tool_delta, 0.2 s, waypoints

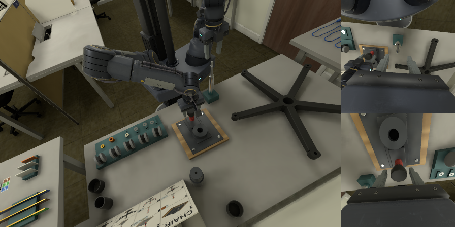R -11 633 454, -4 99 15, -94 1 -34, 62. L 111 439 623, 0 100 0, 91 0 41, 50. Base. Camera 1426, -15 80 58, 98 18 0

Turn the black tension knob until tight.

R501500500498505484500 L500500500 B500500500
